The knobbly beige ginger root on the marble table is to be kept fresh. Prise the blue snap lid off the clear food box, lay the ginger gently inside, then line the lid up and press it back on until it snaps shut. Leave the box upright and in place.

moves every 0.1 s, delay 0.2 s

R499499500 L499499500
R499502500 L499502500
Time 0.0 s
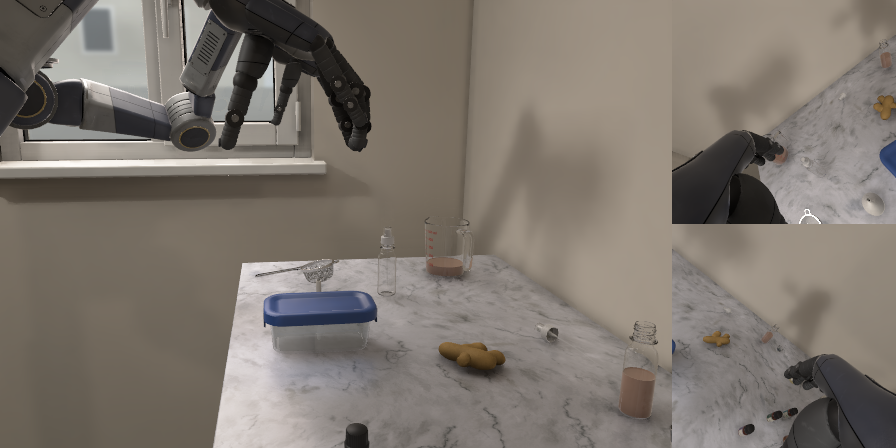C513 R487506380500600500599500513096t515488623i521606624m504606625r487607622l472604602e428509332 L485505495500600500401500487096t515512623i521394624m504394625r487393622l472396602e421508533

R498508501e501509501 L498508500e500509500
R498516500e501517501 L498516501e500517500
R499522500e500522501 L499522501e500523500
R499525500e499524500 L499525500e499524500
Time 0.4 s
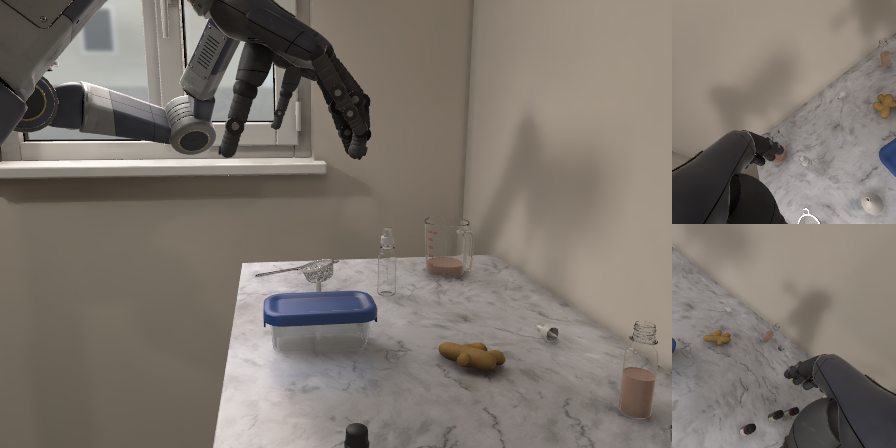C513 R487509380500600500599500513096t515488623i521606624m504606625r487607622l472604602e428511332 L485508494500600500401500487096t515512623i521394624m504394625r487393622l472396602e421510533

R499522501e500522500 L499522500e500522500
R498520500e501521501 L498520500e500522499
R498518500e501519501 L498518500e501519499
R499518500e501519501 L499519500e500520500
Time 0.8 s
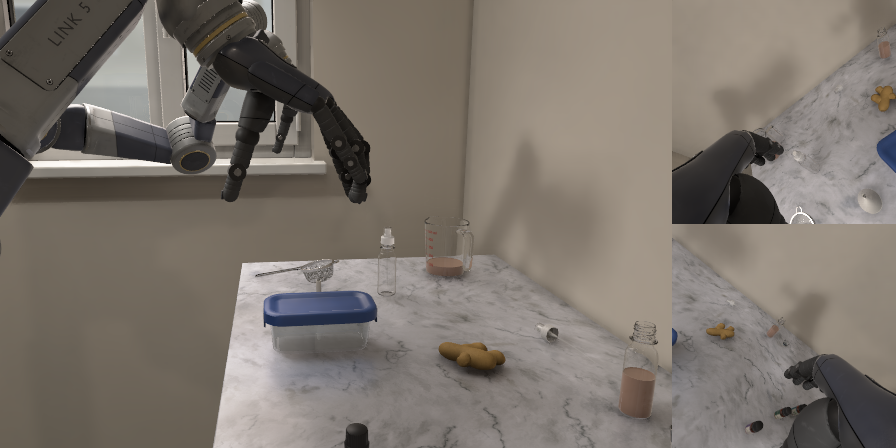C513 R487519380500600500599500513096t515488623i521606624m504606625r487607622l472604602e427521331 L485518495500600500401500487096t515512623i521394624m504394625r487393622l472396602e420520533

R499518500e501519501 L499518501e500519500
R499514501e502515501 L499514501e501516499
Re502508501 L499506500e502509499
hold
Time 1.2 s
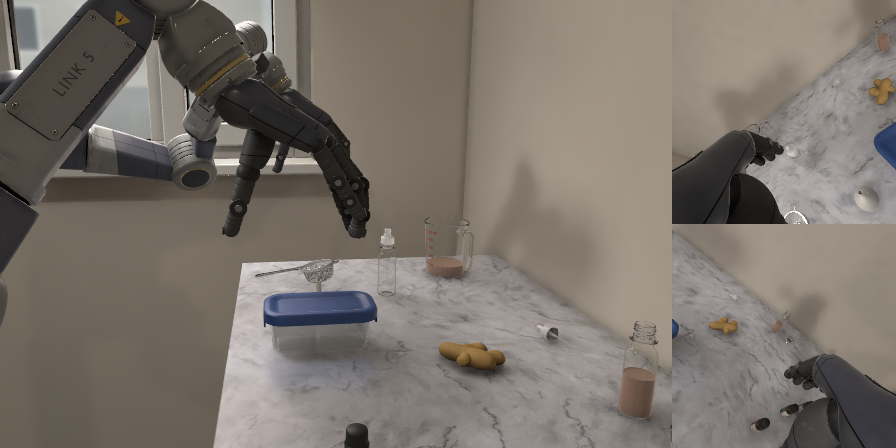C513 R487528380500600500599500513096t515488623i521606624m504606625r487607622l472604602e428530332 L485527495500600500401500487096t515512623i521394624m504394625r487393622l472396602e420528533

R498499500 L498499500
hold
hold
hold
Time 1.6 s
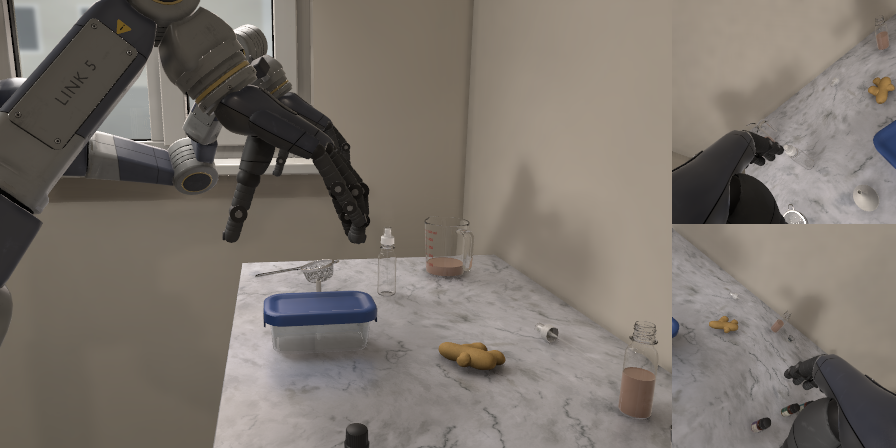C513 R487528380500600500599500513096t515488623i521606624m504606625r487607622l472604602e428532332 L485527494500600500401500487096t515512623i521394624m504394625r487393622l472396602e421530533

Rr500499500
Ri501500500m501500500r500482501l500495503
Ri502500500r501452490l503467506
Ri502500500m502500500r502438461l507440489
Rr502456449l507443460
Rl502470455
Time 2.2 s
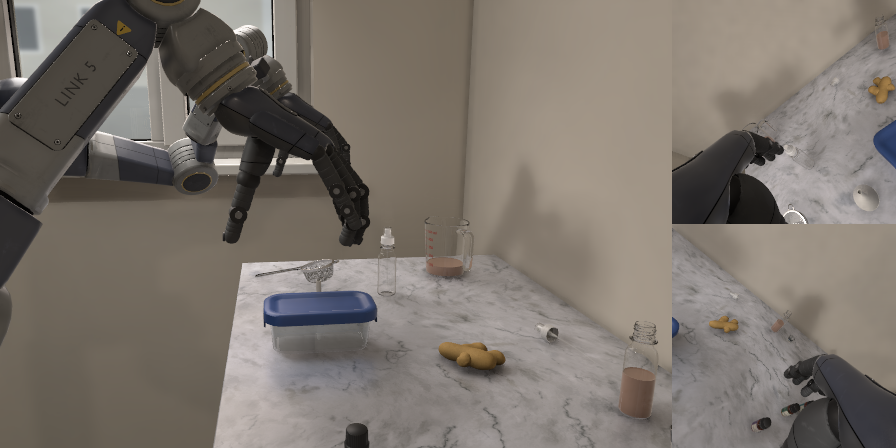C513 R487529380500600500599500513096t515488623i522605624m505606625r488584622l473594607e428532332 L485528495500600500401500487096t515512623i521394624m504394625r487393622l472396602e421530533

Rr501498481l500496471
Rl501501489
Rr500500495l501500495
Lt500503499i500496498m500499499
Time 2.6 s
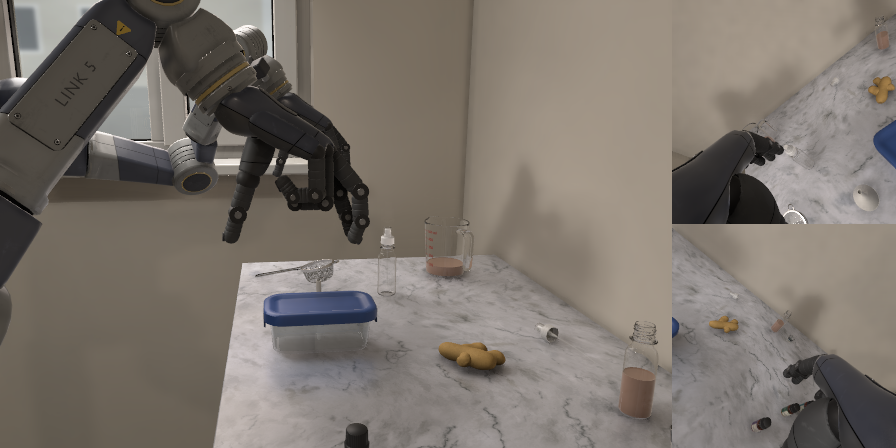C513 R487529380500600500599500513096t515488623i523606624m506606625r490540571l478539564e428532332 L485528495500600500401500487096t515512623i521394624m504394625r487393622l472396602e421530533

Lt499510495i500489494m500492496r500496498l500498499
Lt499517490i500483489m500488492r500492495l499493495
Lt501519487i500478485m500481487r500483489l499487490
Lt502515488i500485487m500487489r500481486l499485487
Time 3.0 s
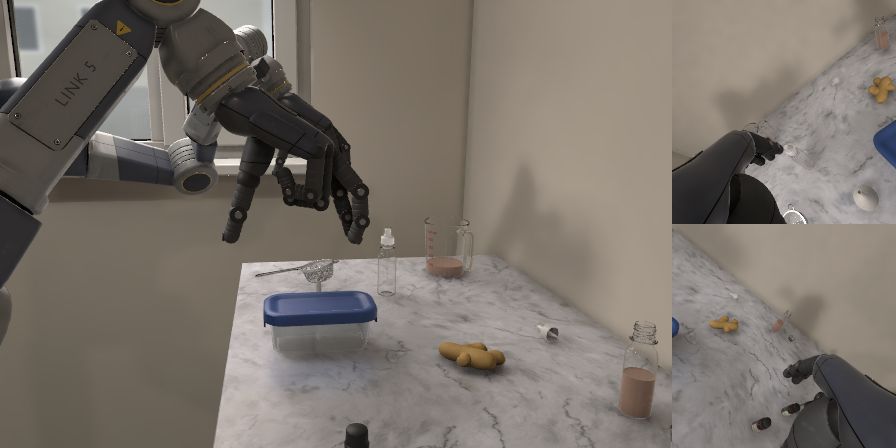C513 R487529380500600500599500513096t515488623i523606624m506606625r490540566l479539560e428532332 L485528495500600500401500487096t515516622i521393624m504392624r487392621l472395602e421530533

Lt500508492m500490492l498486486
Lt500504496i500497496m500494495r500493494
Lt497501498r500497497
R499500501 Lt500497503i500504504m500503503r500504503l502504504
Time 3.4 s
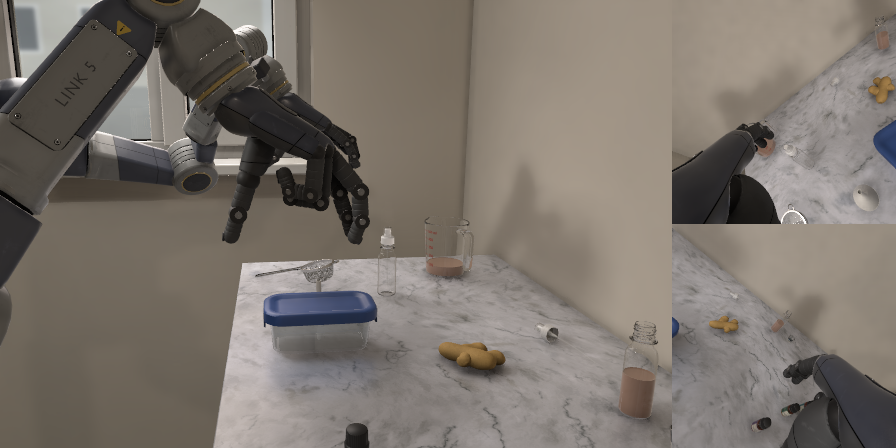C513 R487529380500600500599500513096t515488623i523606624m506606625r490540566l479539559e428532332 L485528495500600500401500487096t516535608i521372608m504374611r487372607l471380589e421530533

R497505508501502498500e498501498 L498502496500503500500t500490509i500512510m500511510r500512510l502512511
R496511516503505497500e496502496 L498505490499506500500t501489509m500511509e499502501
R495518524505509496500e499509501 L498508484499509500500t500489508i500513509m500512509r500512509l500505504e497500504
R493523532507512495500e503518508 L497511481499511500500t500492505i500505504m500506504r500506504l499500500e498503502
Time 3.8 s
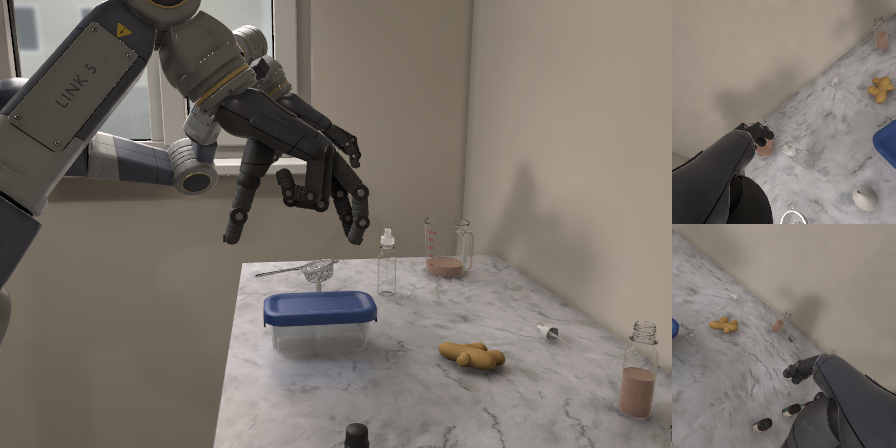C513 R487530381501600501599499512096t515488623i523606624m506606625r490540566l479539559e428532331 L485528494500600500401500489096t515533610i521375611m504375613r487375609l472384593e421531533

R492527538508513494500e506523514 L497513477498513500500i500505503m500505503r500505503e500509497
R493529539508513493500e507524517 L497514474498515500500t500496502r500502501
R493530540508513493500e508523520 L497515474498516500500t500501500i500504502m500502501
R492529539508514493500 L497515474498515500500t500495501i500507503m500505502
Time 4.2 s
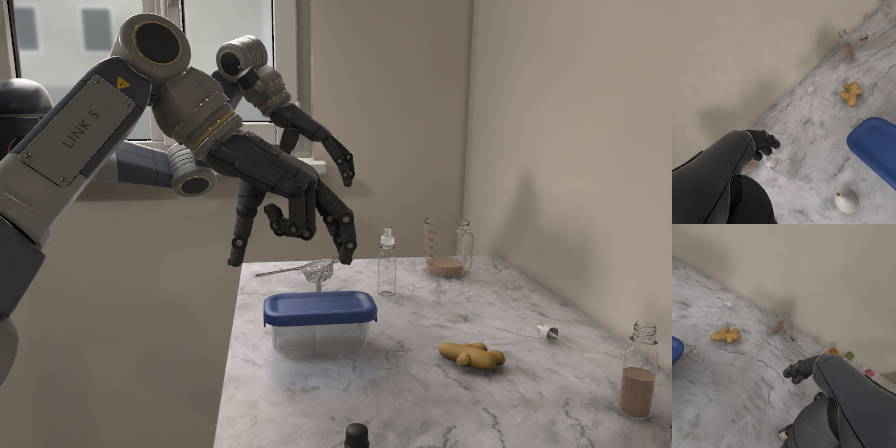C513 R484539395509599509600492495096t515488623i523606624m506606625r490540566l479539559e428538334 L484533485499600498400499505096t515521619i521386620m504386621r487386618l472392600e420533533

R490527536508514493500 L497513476498515500500t500502498i500500501m500501500
R490525534508514493500 L497513478498515500500t500499500i500498499m500499500l500497498
R489521530508514493500e508516526 L498512480498515500500
R488518526508514493500e507514525 L498512482498516500500m500499500
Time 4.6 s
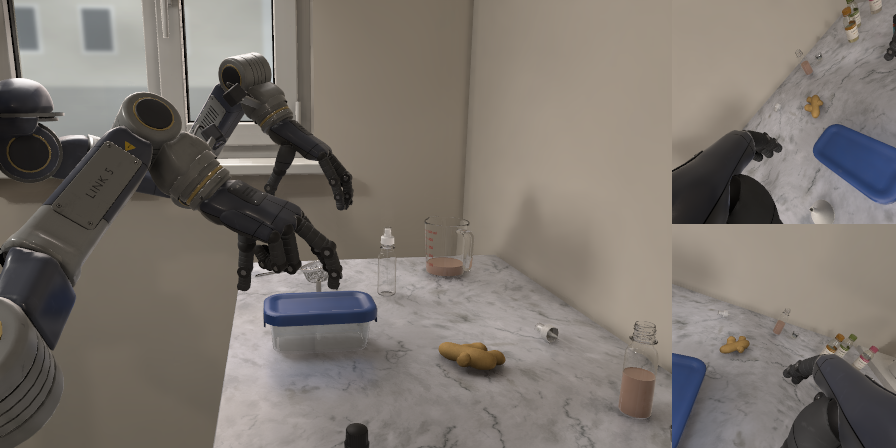C513 R482552412522596518595483473096t515488623i523606624m506606625r490540566l479539559e432549344 L484539474498600496404500529096t515518620i521391622m504390622r487387618l472392600e421538530

R488516522508514493500e505515525 L498512484498516501500
R488513519508514493500 L498510486498515500500
R488509514508513494500 L498509488498513500500
R489505513508511494500e486536533 L498508491499512500500
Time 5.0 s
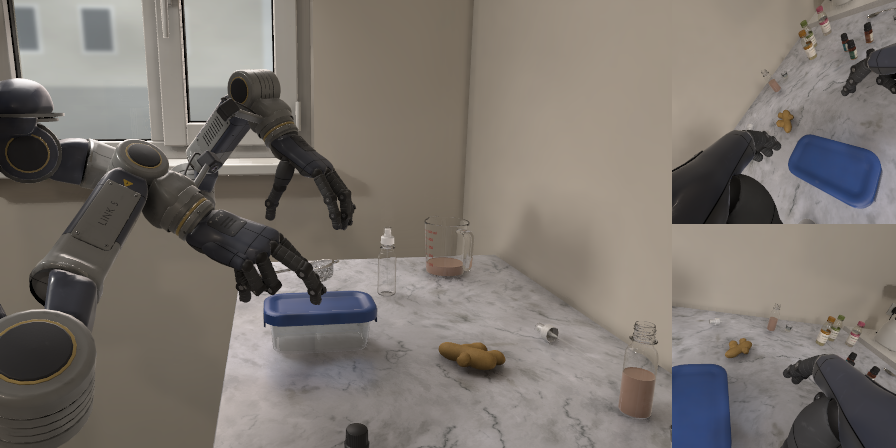C513 R477561424537590523584478451096t515488623i523606624m506606625r490540566l479539559e434556355 L483545465496600494414500551096t515518619i521388621m504387622r487387618l472389598e422542527

R489504511508511494500e463561548 L498507492499512500500
R486508509507513494500e452559551 L498508491498514500500
R485510508506515494500e457540542 L498509491498515500500l500501500
R485509510507515493500e465526534 L499509490498515500500
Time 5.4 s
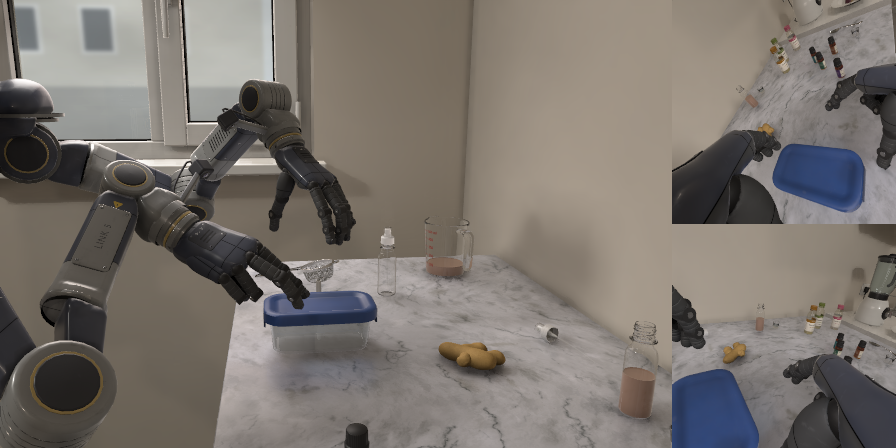C513 R473563430549583527572479434096t515488623i523606624m506606625r490540566l479539559e427572371 L483549461495600493426501567096t515518619i521388621m504387622r487387618l472389598e422545524

R486508511508514492500e469519529 L499509489498515500500
R487508511508514492500e471515527 L499509490498515501500l500499500
R486507511508514493500e471511526 L498509490499515501500
R485507511508514493500e472508525 L498509490499515500500
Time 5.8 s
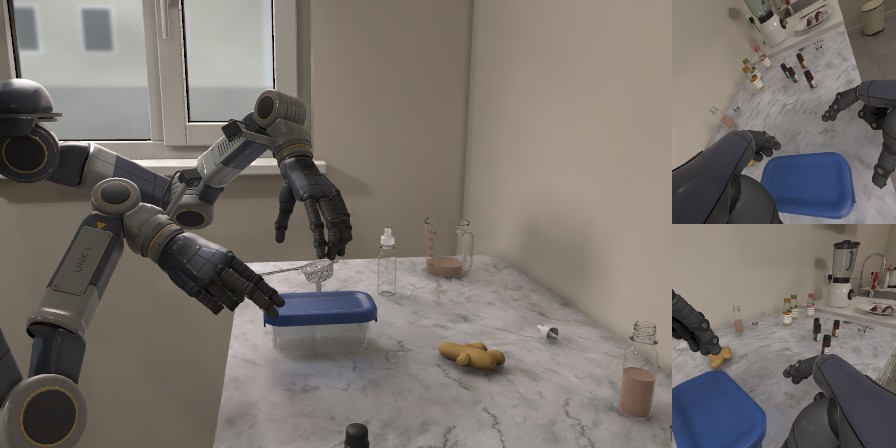C513 R467567434562574523553481418096t515488623i523606624m506606625r490540566l479539559e411585387 L483553457493599491443503582096t515518619i521388621m504387622r487387618l472391598e423547521

R486507511508514493500e473506525 L498509490498515500500
R486508512508514493500e473504525 L499509490498515500500
R486507512508514493500e474501523 L499508490498514500500
R488506510507512494500e477499521 L499507492499512500500
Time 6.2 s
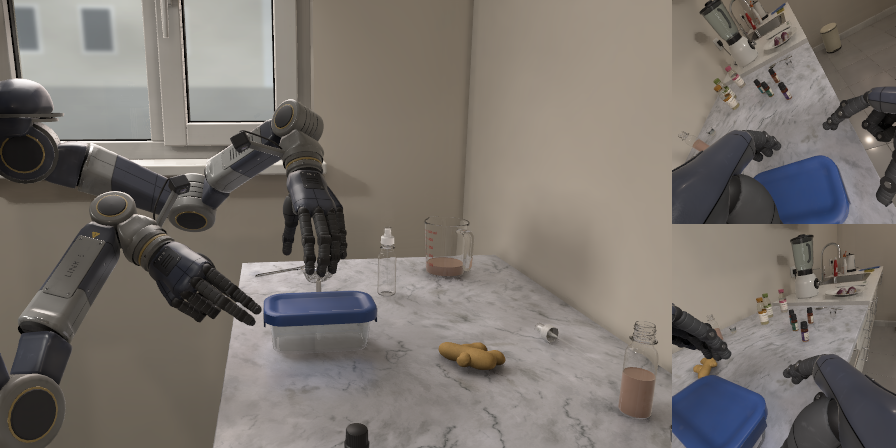C513 R462570439574565517532488406096t515488623i523606624m506606625r490540566l479539559e398589398 L483558452490599491464505593096t515518619i521388621m504387622r487387618l472390598e425547517

R490505508506510495500e481499517 L498506493499510500500
R492504506504507496500e487499513 L499504495499507500500
R495502504503504498500e492499508 L499502496500505500500
hold
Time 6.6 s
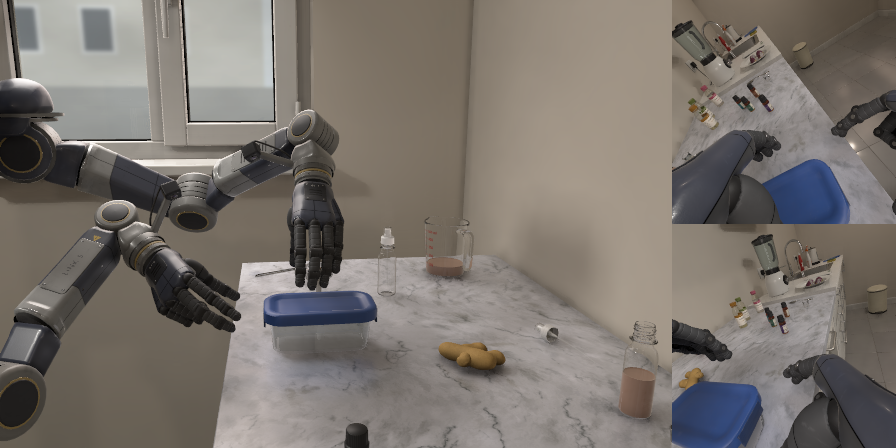C513 R457573443582556509513496401096t515488623i523606624m506606625r490540566l479539559e388589407 L482561449488599491482507598096t515518619i521388621m504387622r487387618l472390598e427546513

hold
R499500499500500500500
hold
hold
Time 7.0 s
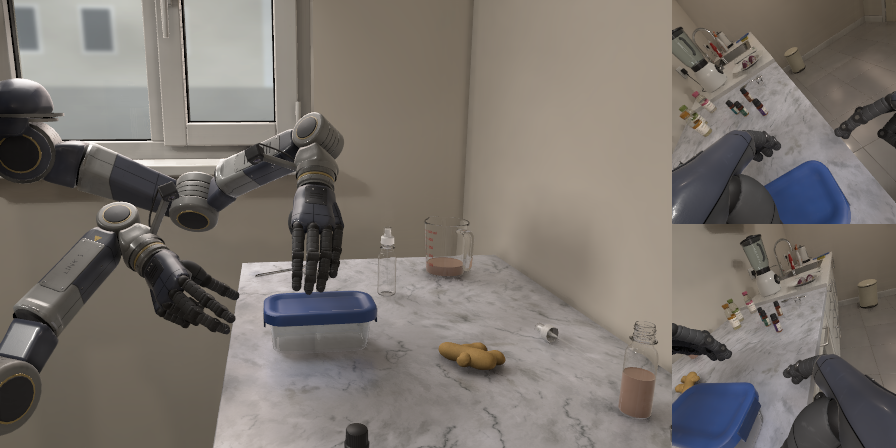C513 R456573444584554507510498400096t515488623i523606624m506606625r490540566l479539559e386589409 L482562448487599491487507599096t515518619i521388621m504387622r487387618l472390598e428545512

hold
R498499499 L498499499
hold
R498499499 L498499499
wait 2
R508506500e498500502 L499508499
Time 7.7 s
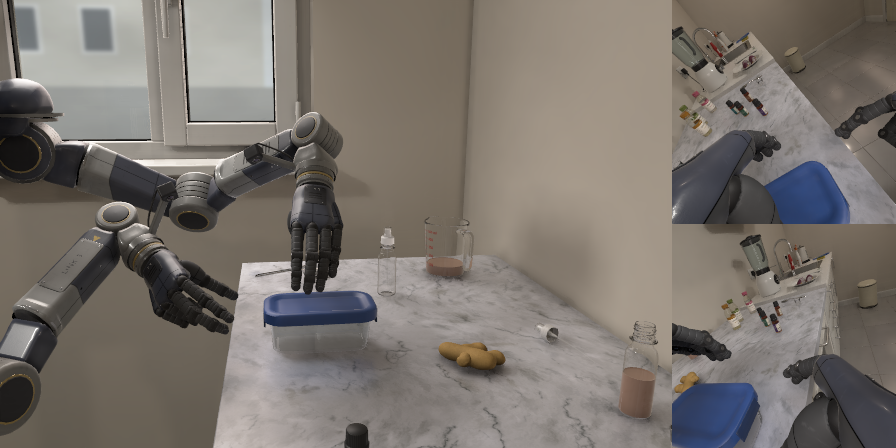C513 R456573444584554507510498400096t515488623i523606624m506606625r490540566l479539559e386589409 L482562448487599491487507599096t515518619i521388621m504387622r487387618l472390598e428545512

R518513501e496499503 L499516499
R525518502e500498504 L500518500
R529518503 L500517500
R528514502 L499516499
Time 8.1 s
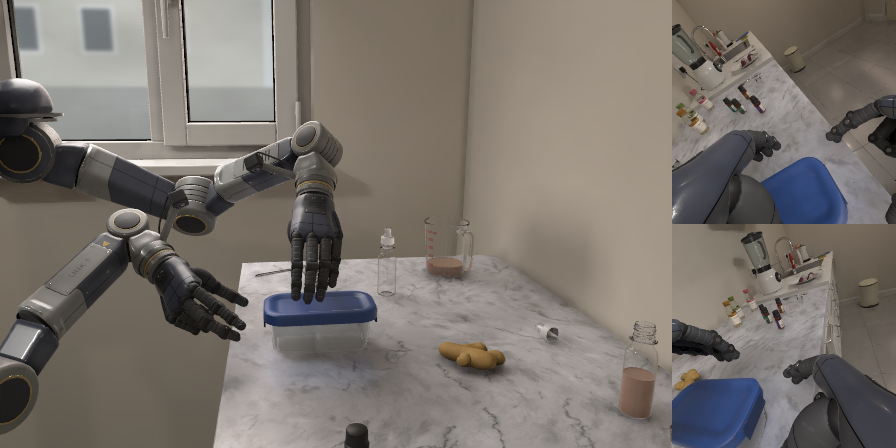C513 R461577445584554507510498400096t515488623i523606624m506606625r490540566l479539559e385589409 L482566448487599491487507599096t515518619i521388621m504387622r487387618l472390598e427547512

R525508502 L499514499
R521504502 L498512499
R516502501 L498510500
R508501500 L499506500
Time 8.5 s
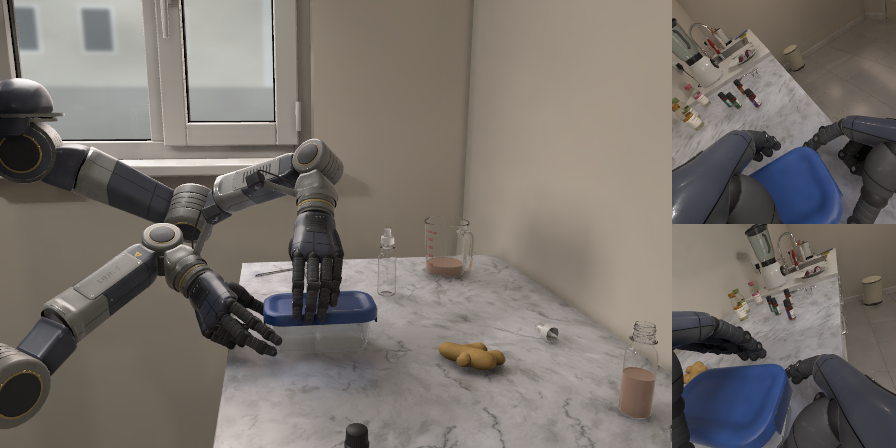C513 R474583446584554507509498400096t515488623i523606624m506606625r490540566l479539559e388587411 L482573448487599491487507599096t515518619i521388621m504387622r487387618l472390598e425551512

R502500499
hold
R499499500
R499499500t500504501i500493501m500496500 Lt500497502i500503502m500504502r500504502l500508505
Ri500492501m500495500 L499499499t500496503i500504503m500505503r500505503
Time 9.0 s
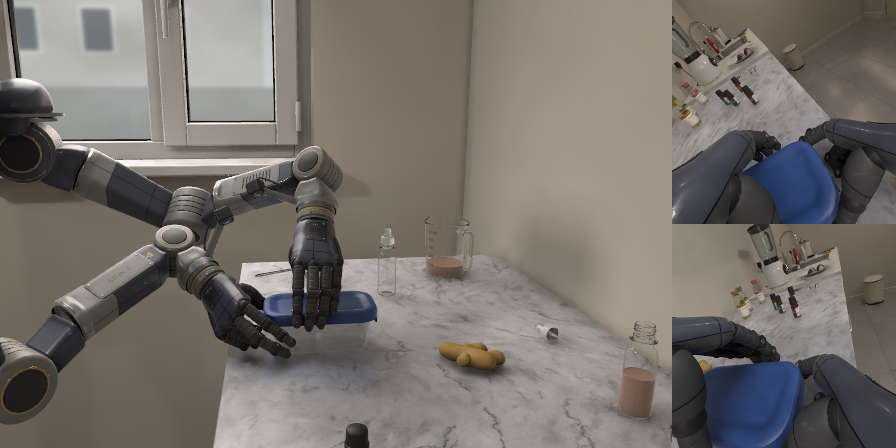C513 R477583447584554507510498400096t515488623i523606624m506606625r490540566l479539559e389586413 L482575448487599491487507599096t515518619i521388621m504387622r487387618l472390598e425553512

Rt500504501i501493501m500495500 Lt501495503i500505503m500505503r500505503
Rt500507501i501495500m500495500 Lt501495503i500507503m500505502r500505502
Ri500495500m500495500 Lt500493502i500507502m500506500r500506501
Rt500505500i500496500m500495500 Lt500499500i500501500m500505500r500505500
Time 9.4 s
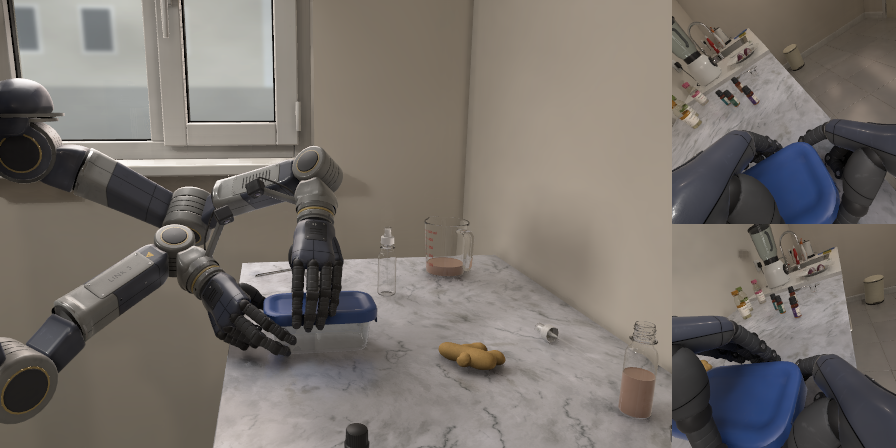C513 R477583447584554507510498400092t515492624i524597626m506601625r490540566l479539559e389586413 L482575448487599491487507599096t515514622i521392623m504393625r487392621l472397603e425553512

Rt500503500i500495500m500495500 Lt500501500m500505500r500505500l500496498
Rt500503500i500495500m500495500 Li500498499m500506500r500504500
Rt500504500m500495500 Lt500488503i500501500m500502500r500501500
Rt500499500i500495500m500495500 Lt500472504i500508502m500504500r500502500l500501501
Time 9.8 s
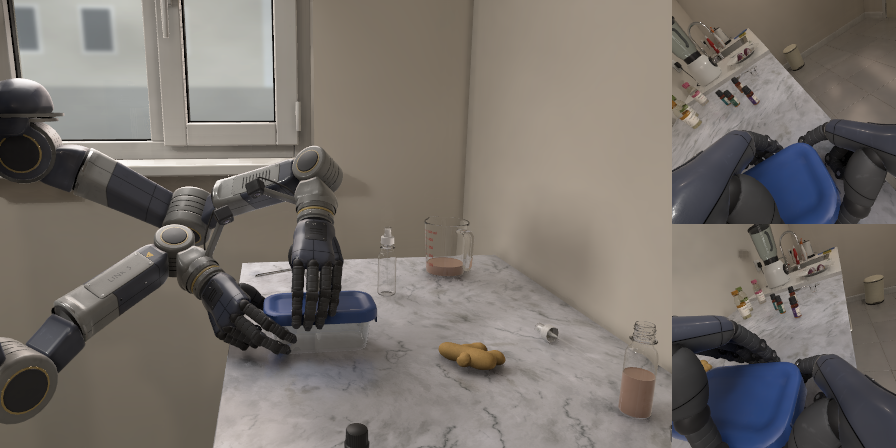C513 R477583447584554507510498400079t515499625i524591626m506595625r490540566l479539559e389586413 L482575448487599491487507599096t515514622i521394624m504398625r488398622l472395602e425552512

Ri500500499m500495500 Lt500460504i499514504m500507501r500504501l500503502
Ri500499500m500495500 Lt500462501i499516504m500512501r500507501
Ri500500501m500495500 Lt500466501i499517504m500514501r501509502
Rt500505501i500495501m500498500 Li500518504l500501501
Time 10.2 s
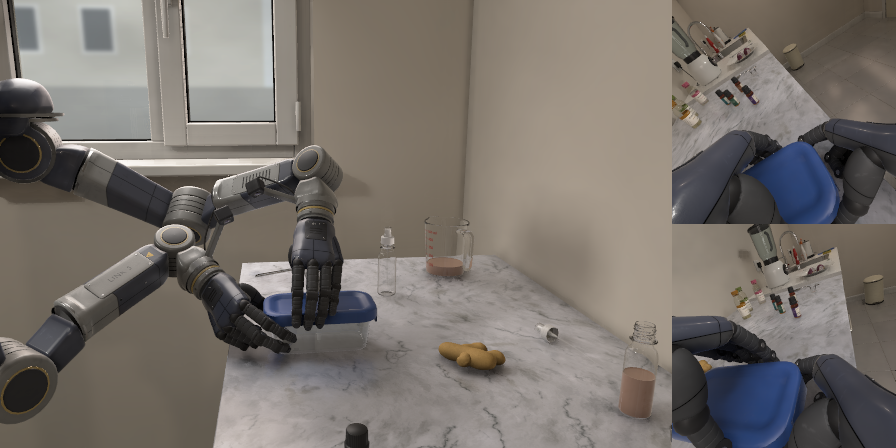C513 R477583447584554507510498400076t515498625i524590625m506589625r490540566l479539559e389586413 L482575448487599492487507599094t516505625i521394624m504397625r487397621l472396602e425552512

Rt500518501i499489500m500492499r500500498l500501498 Lt499467501
Rt501531499i499483499m500486498r500500497l501500497 Lr501508501
Rt502533498i499481499m500484497r500500497l501500497
Rt502533497i499481498m500484497r500500497l501501498 L499500498
Ri498480498r500500497l501501498 L499499498
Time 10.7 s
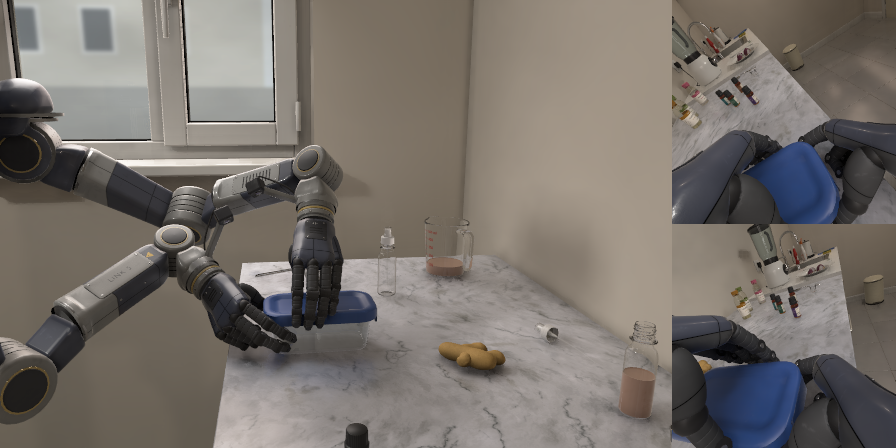C513 R477583447584554507510498400071t515502625i524588626m506586625r490540564l479539558e389586413 L482575448487599492487507599094t516505625i521395624m503397625r487397622l472397603e425552512

Rl500500498 L499498498
Rr500500497l500500498 L499496499
L499495499499500500500t498466501m501514501l500499500
Rt501532497r500501497l500501498 L499494499499500501500
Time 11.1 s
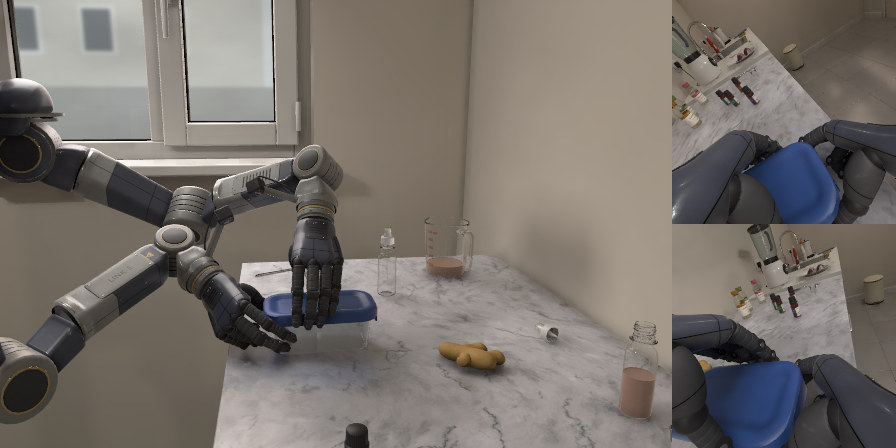C513 R477583447584554507510498400069t515503625i524588625m506586625r490540561l479540555e389586413 L482575448487599492487507599094t516505625i521395624m503397625r487397621l472397603e425552512

L499494499
L499494499500500499500t497466501l500502501
Rr500501499l500501498 L498495499501500497500
L497493499501500495500
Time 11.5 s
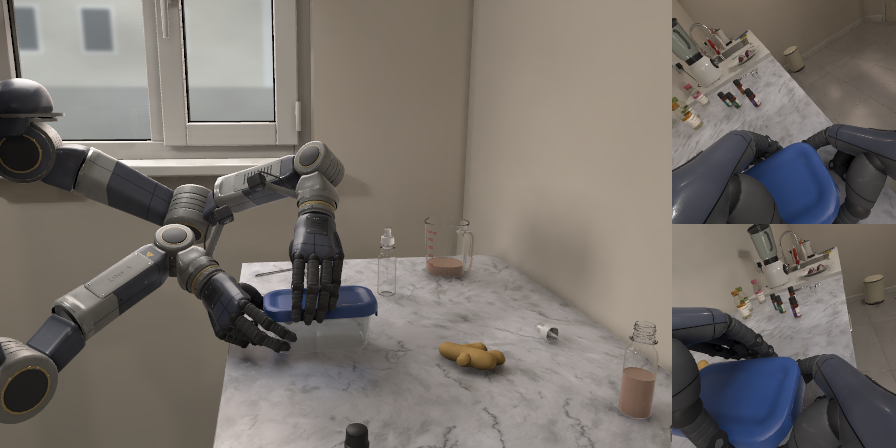C513 R477583447584554507510498400069t516502625i524588625m506585625r490541558l478541552e389586413 L482573448486599491487507599094t516505624i521395624m504398626r487397621l472397603e425551511

L497490499501500494500r501508502l500502501
Rr500501499 L498489499501500495500
L503487500500500499500
L508487500499500503500
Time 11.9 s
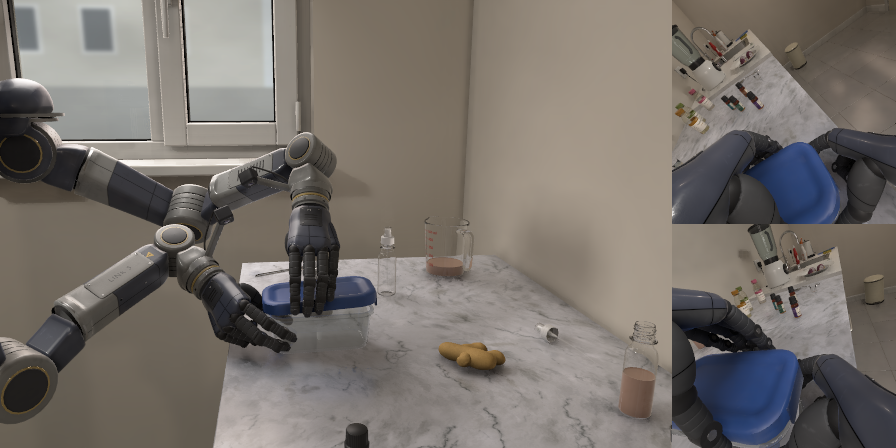C513 R477583447584555507510498400069t515502625i524588625m506585625r490542557l478542551e389586413 L482570448494599492487507599094t516505624i521395624m504398626r487398622l472399604e425552513

L506491500500500503500
hold
hold
hold
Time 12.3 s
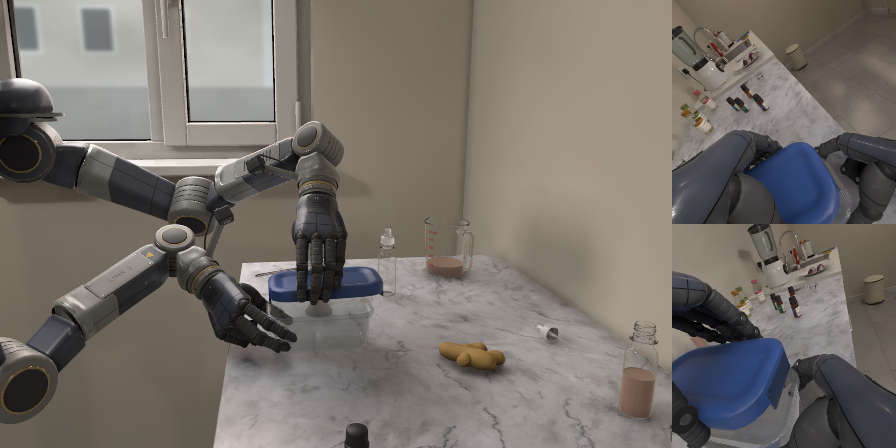C513 R477583447584555507510498400069t515502625i524588625m506585625r490542556l478542551e389586413 L484565448491599492487507599094t516505624i521395624m504398626r487398622l472399604e427548511

Rt500517500i499491500m500493499 L498492504
Rt501500500i500499500m500499500 L498484511t496467500m501514500r501507501l499501501e501491508
Rt500499500i500502500m500501500 L496481523e499490515
R497499499t500498500i500503500m500503500 L494483535e495493519
